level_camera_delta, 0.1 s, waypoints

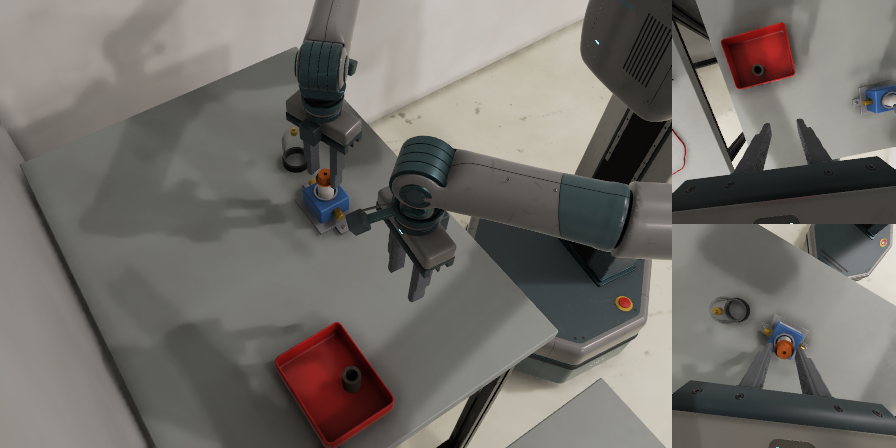R -24 931 752, 0 100 0, 78 0 -63, 43. L 105 862 489, 1 100 0, -47 0 88, 48. Camera 1041, 0 82 57, 100 0 0

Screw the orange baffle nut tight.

R501500499500378500500 L500500500499500501500
